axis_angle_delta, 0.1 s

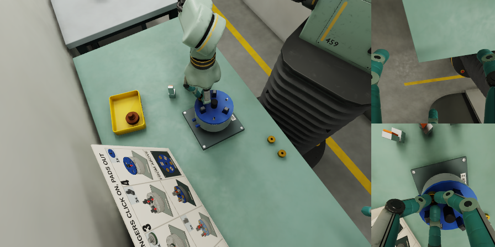R 458 -233 135, 0 0 -100, -44 90 0, 10, tips 0 -12 146, 13 3 146, -10 9 146. L 486 304 217, 0 0 -100, 0 -100 0, 142, tips 0 82 147, 71 -41 147, -71 -41 147. Base. Camera 731 3 689, -28 -34 -90, -68 73 -6

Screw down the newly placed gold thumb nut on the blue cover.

right position: 0.0 -0.1 -0.4; rotation: 0.00 0.00 -1.00 40.0; gripper: 0.0; thumb: 0.0 1.1 -0.6; index: -1.9 -0.6 -0.9; middle: 1.2 -1.1 -0.9
left position: 0.0 0.0 0.0; rotation: 0.75 0.65 0.05 0.1
base: 0.0 0.0 0.0
